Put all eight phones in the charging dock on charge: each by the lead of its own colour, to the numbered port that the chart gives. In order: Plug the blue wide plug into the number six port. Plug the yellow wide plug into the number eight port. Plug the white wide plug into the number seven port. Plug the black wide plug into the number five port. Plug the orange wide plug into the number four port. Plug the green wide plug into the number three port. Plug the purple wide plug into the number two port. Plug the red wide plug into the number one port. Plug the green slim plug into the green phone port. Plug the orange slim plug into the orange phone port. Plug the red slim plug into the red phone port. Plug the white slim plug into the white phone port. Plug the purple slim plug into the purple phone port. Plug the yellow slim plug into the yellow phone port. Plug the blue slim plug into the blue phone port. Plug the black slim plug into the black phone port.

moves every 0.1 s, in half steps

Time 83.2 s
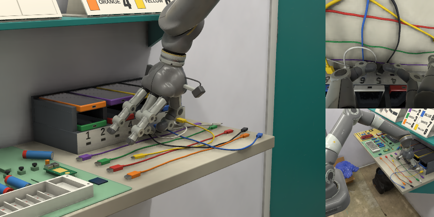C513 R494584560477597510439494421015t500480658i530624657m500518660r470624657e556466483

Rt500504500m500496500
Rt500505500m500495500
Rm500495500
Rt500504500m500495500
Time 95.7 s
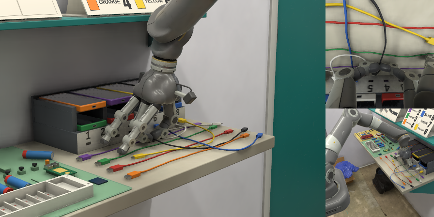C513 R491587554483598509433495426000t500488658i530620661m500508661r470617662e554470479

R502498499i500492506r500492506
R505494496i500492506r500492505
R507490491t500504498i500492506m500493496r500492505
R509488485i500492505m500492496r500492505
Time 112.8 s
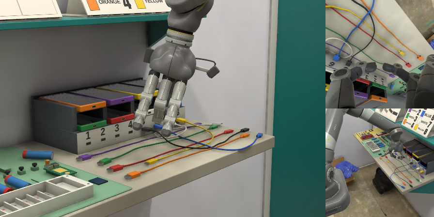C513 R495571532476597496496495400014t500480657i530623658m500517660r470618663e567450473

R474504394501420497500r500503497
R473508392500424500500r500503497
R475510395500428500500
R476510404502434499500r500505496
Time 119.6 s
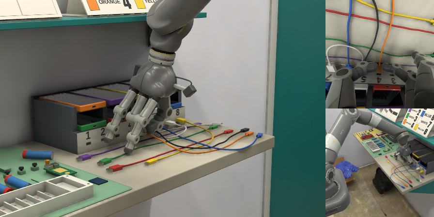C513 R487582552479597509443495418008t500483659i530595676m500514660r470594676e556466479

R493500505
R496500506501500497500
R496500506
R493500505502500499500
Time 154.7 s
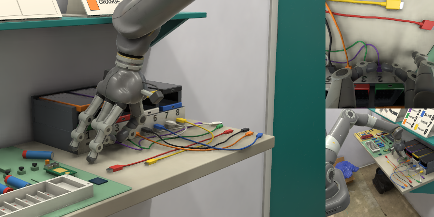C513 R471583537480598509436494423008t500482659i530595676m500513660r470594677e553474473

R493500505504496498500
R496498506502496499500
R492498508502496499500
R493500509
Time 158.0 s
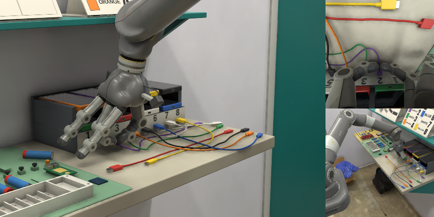C513 R471584536478597512432493427000t500486658i530621660m500509660r470625657e554473470

Rt500504500m500495500
Rt500505500m500494500
R496498502t500500499m500498499
R493498505t500502498i500502498m500496497r500497503
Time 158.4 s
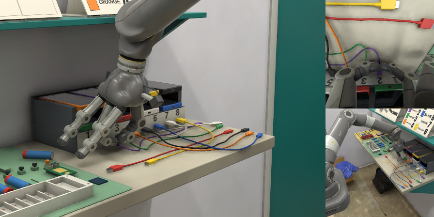C513 R471584536478597511432493427000t500488659i530621660m500507662r470625657e554473470

R491498508t500503498i500500499r500495505
R490496511i500499500m500496498r500494505
R490496513r500497502
R489498515i500503498
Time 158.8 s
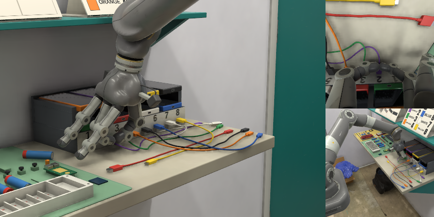C513 R470583536478597511432493427000t500487659i530615665m500508661r470616664e553474471

R488498514r500503497
R487498514
hold
R488500514
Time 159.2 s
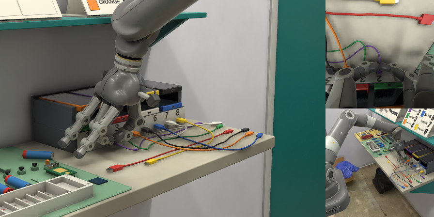C513 R470583537478597511432493427000t500487659i530618663m500508661r470614666e553475471

R495500509
R500500504
R502500504
hold
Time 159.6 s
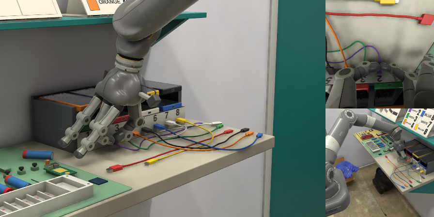C513 R470583537478597512432493427000t500488659i530618663m500508662r470614666e553474471

R500500504
hold
Rr500505496
R502500504t500500499i500503497m500498498r500509493
R503500501t500496499i500505496m500504498
R504498500t500493499m500509499r500509493
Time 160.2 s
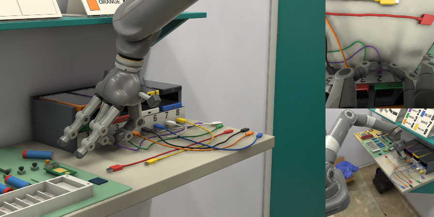C513 R470583537478597512432493427000t500487658i530618663m500509661r470619662e553474471

R509492496m500509499r500505496
R519476483t500495500i500505496m500506500r500503497
R529458470500496500500i500504496r500502498
R532450458500478500500t500499500
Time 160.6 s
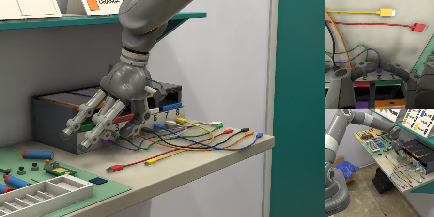C513 R474578533477597511433493426014t500481658i530623658m500518660r470624658e557468467

R530452452499458498500
R518470455499438498500
R506490458499424498500
R499500461499420498500
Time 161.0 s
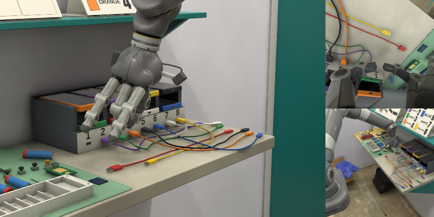C513 R478571524475597502465493407014t500480658i530625657m500518660r470625657e562457467

R496502460499420498500
R497504458499422498500
R497506458499424498500
R498508460500428500500
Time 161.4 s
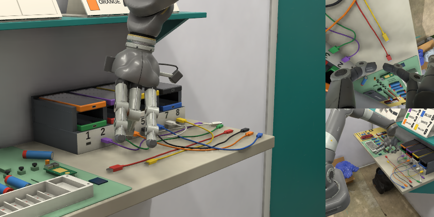C513 R478572513481597487533493406014t500480658i530625656m500518660r470625657e562457473

R499508461500434500500
R498506470499450498500
R498506481499468498500
R499504492498484501500
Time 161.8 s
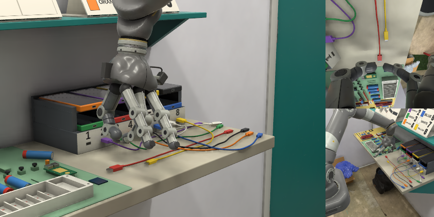C513 R477574506488597480567493426014t500480658i530625656m500518660r470625657e560459476

R501500497498494501500
hold
hold
hold
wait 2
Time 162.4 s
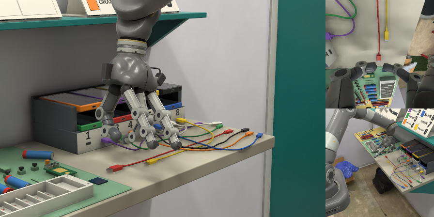C513 R478574506489597479569493428014t500480658i530625656m500518660r470625657e560459476

R500512500
R499528498
R499542498
R500546500
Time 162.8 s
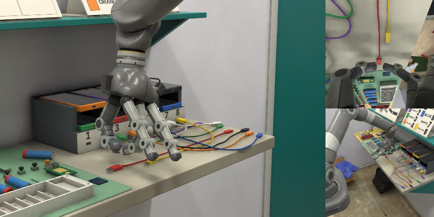C513 R477581505489597479569493428014t500480658i530625656m500518660r470625657e558462477

R500540500
R502530499
R500516500
R500508500
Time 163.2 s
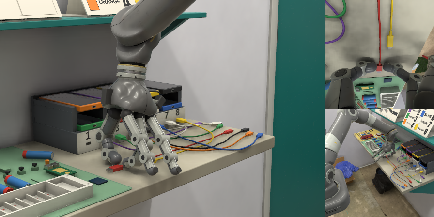C513 R477586505489597479569493428014t500480658i530625656m500518660r470625657e556466477

hold
hold
hold
Rt500505500m500495500
hold
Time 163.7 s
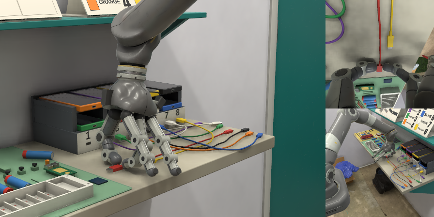C513 R477587505489597479569493428010t500482658i530625656m500516660r470625657e556466477

Rt500505500m500495500
Rt500500499i500499501m500498499r500499501
R500502500t500501498i500495505m500496497r500494505
Ri500493506r500493506
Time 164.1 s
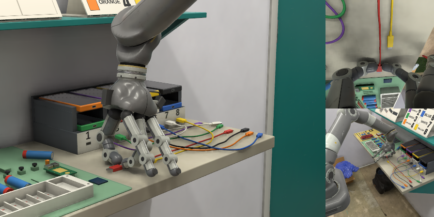C513 R477587505489597479569493428009t500483658i530623659m500515660r470622660e556466477

R500498500t500503499i500493506m500495498r500492506
R500492500i500493506m500496498r500492506
R500482500i500492506r500492506
R501474502t500502499i500496503m500497499r500493505
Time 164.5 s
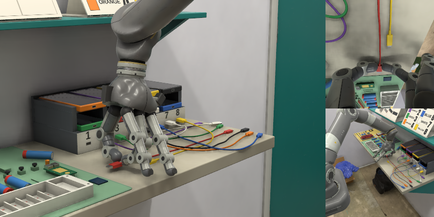C513 R477584505489597479569493428008t500483658i530613666m500515660r470612667e557465477

R501476502i500499500
R500488500i500500499r500498501
Ri500499501
Ri500498502r500501499
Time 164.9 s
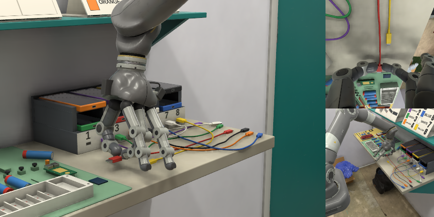C513 R477582505489597479569493428008t500483658i530613667m500515660r470609669e558463477

hold
Ri500500499
R499498503500508500500t500504498m500494497
R496496506500520500500t500506497i500498501m500491496r500496503
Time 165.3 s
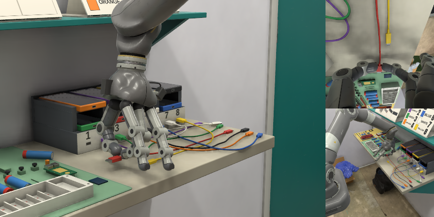C513 R477582506488597480565493425008t500483658i530611667m500515660r470610668e558463477

R494492511500534500500t500507496i500492505m500489494r500493504
R491490519500550500500t500508495m500487493r500492505
R487488525500562500500t500509494i500492505m500485491r500492505
R485486526500568500500t500510494i500492504m500484491r500492504
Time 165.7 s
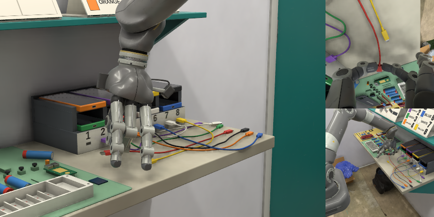C513 R474579511481597486529492405008t500483658i530602673m500515660r470601674e559462474

R485486526501570502500t500511493m500483490r500495502
R485488526501570502500t500512493m500482489
R485494526500570500500m500481489r500501500
R486502528500570500500t500513492r500501500
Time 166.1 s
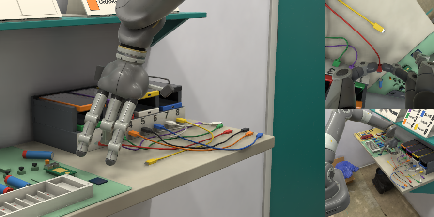C513 R471577516476597497482492402008t500483659i530598675m500514660r470597675e559463468

R484508529500568500500m500480488
R480514535500564500500t500514491i500498501m500479487r500498500
R480520535501548502500
R484522533501524502500
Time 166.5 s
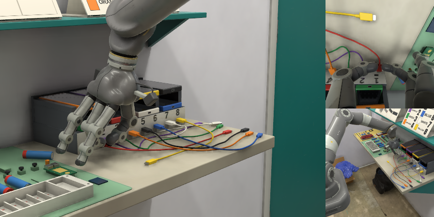C513 R467581523477597508439492421008t500483659i530597675m500514660r470596675e555471465

R488516523i500498501r500499501
R494508511t500513492m500481489
R499500503500500500500t500509494i500497501m500487493r500497502
Rt500507496m500489495
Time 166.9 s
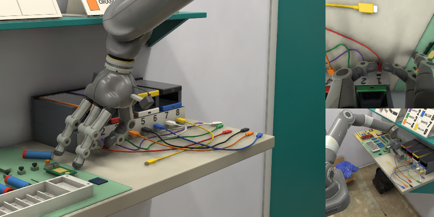C513 R465583527477597509437492423008t500483659i530595676m500514660r470595676e554474468

Rr500499500
Ri500501500
Rm500489494
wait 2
R497500503503498501500
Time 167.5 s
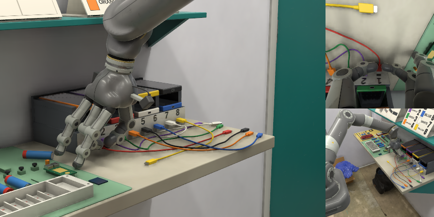C513 R465583527477597509437492423008t500483659i530594677m500514661r470594677e554474468

R493500509503494503500
R493500509
R494500507501498502500
R495500504
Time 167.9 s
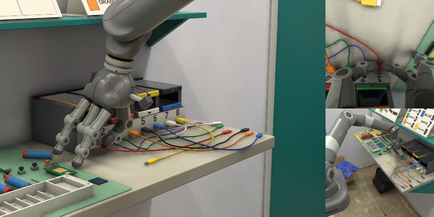C513 R464583528476597509439492421008t500483659i530594677m500514661r470594676e553475469

R495500504502500499500
R495500504503500497500
R493500505503500497500
R493500505t500509495m500487493r500501500
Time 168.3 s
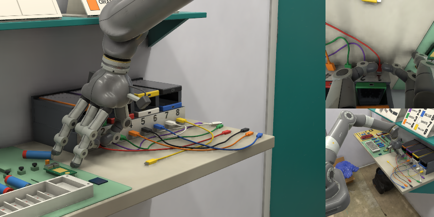C513 R463583529477597511440495420008t500483659i530594677m500514661r470594676e553477469

R492500508t500510494m500485491
R491500508t500511494m500483490
R491500508t500512493m500481489
R492500508t500514492m500479487
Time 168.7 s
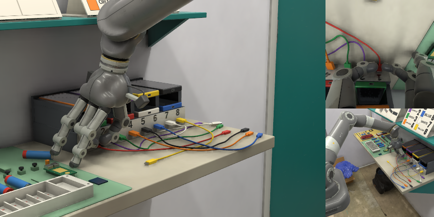C513 R462583529478597511440495420008t500483659i530595676m500514661r470595676e552478470

Rm500478486
hold
Rt500514491
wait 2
R499500503t500507496m500488494
R502500499t500500501m500499500
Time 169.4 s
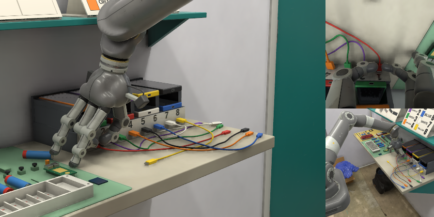C513 R462583529477597511440495420008t500483659i530595676m500514661r470595676e552477469

Rt500498500m500501500
R504500498502502499500t500497500m500503500
R508500494500506500500t500496500m500504500
R510502489498510501500
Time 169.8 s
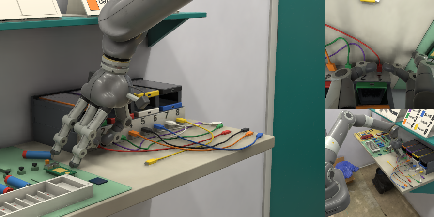C513 R463583529478597512437495423014t500480659i530595676m500517661r470595676e553477468

R507504491498510501500
R500506496498510501500
R497506499498506501500
R498504501
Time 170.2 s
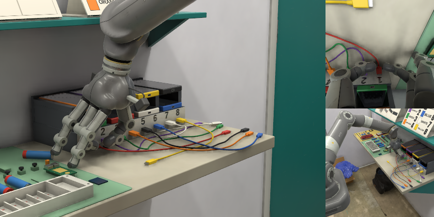C513 R464583528477597511433493426016t500479659i530595676m500518661r470595676e553477467

hold
hold
Rt500507499i500530480m500494499r500530480
hold
R500502500t500507499i500523484m500494499r500523484
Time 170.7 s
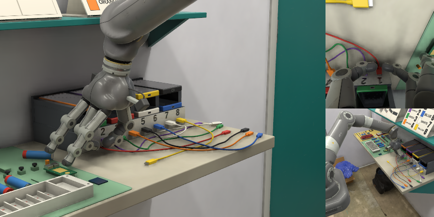C513 R464584528477597511433493426008t500483659i530617663m500514660r470617663e553477467

Rm500495500
Rt500504500m500495500
Rt500504500m500495500
R498500501t500504500m500495500
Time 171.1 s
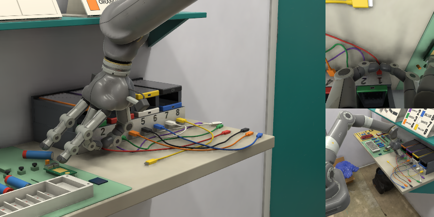C513 R464584528478597512433493426000t500487659i530625657m500509660r470625657e553477467

R495498504t500505499m500495500
R492498508t500501498m500497498
R491496510t500502498i500496503m500496497r500496503
R490496511t500503498i500494505r500494505
